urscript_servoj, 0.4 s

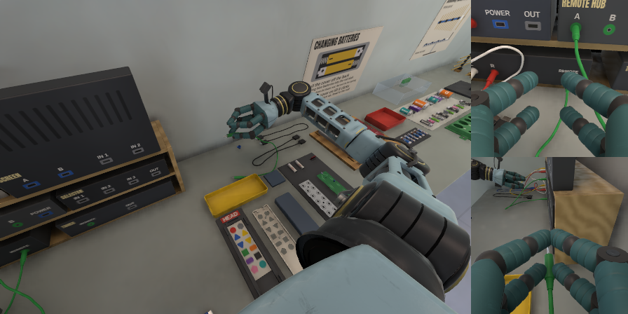R joints 3 66 7 87 142 -83 10, 456 -335 1018, 24 95 -21, 97 -25 -1, 0, tips 18 -4 130, 19 6 130, -19 10 132, -19 -10 131. L joints 42 93 -82 138 -32 -45 -159, 471 297 919, 95 -8 -31, -9 -100 0, 19, tips 19 18 131, 19 -18 131, -19 -18 131, -19 18 131. Torso joints 657. Base. Head -40 46. Camera 114 -52 1358, 53 -45 -72, -64 -77 0
servoj([0.0437, 1.1556, 0.1158, 1.5163, 2.4807, -1.4537, 0.1659]) # right
rq_move(255) # right
set_thumb([0.018, -0.004, 0.130]) # right
set_index([0.019, 0.006, 0.130]) # right
set_middle([-0.019, 0.010, 0.132]) # right
set_ring([-0.019, -0.010, 0.131]) # right
servoj([0.7402, 1.6280, -1.4349, 2.4139, -0.5559, -0.7797, -2.7803]) # left
rq_move(211) # left
set_thumb([0.019, 0.018, 0.131]) # left
set_index([0.019, -0.018, 0.131]) # left
set_middle([-0.019, -0.018, 0.131]) # left
set_ring([-0.019, 0.018, 0.131]) # left
set_torso([0.657])
set_base([0.000, 0.000, 0.0000])
set_head([-0.6989, 0.8009])

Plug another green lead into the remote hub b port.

servoj([0.0913, 1.1386, 0.2592, 1.6025, 2.4972, -1.4120, 0.3722]) # right
set_thumb([0.018, 0.006, 0.125]) # right
set_index([0.019, -0.010, 0.122]) # right
set_middle([-0.019, -0.009, 0.122]) # right
set_ring([-0.019, 0.009, 0.122]) # right
servoj([0.7407, 1.6292, -1.4342, 2.4148, -0.5536, -0.7790, -2.7811]) # left
rq_move(212) # left
set_thumb([0.019, 0.017, 0.131]) # left
set_index([0.019, -0.017, 0.131]) # left
set_middle([-0.019, -0.017, 0.131]) # left
set_base([0.000, 0.000, 0.0004])
set_head([-0.6967, 0.8012])
